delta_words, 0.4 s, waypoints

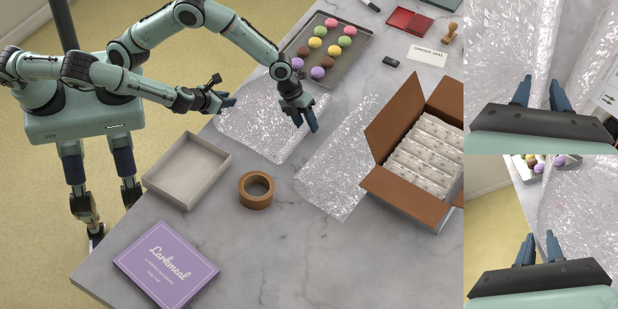R -7 1461 1353, 61 57 55, 66 0 -75, 25. L 235 1449 1228, 41 87 -28, 72 -50 -48, 38. Camera 2392, 0 79 61, 100 0 0

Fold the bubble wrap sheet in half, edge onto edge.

R down 3 tipaway 0 open 1 L right 39 down 3 near 25 tipaway 0
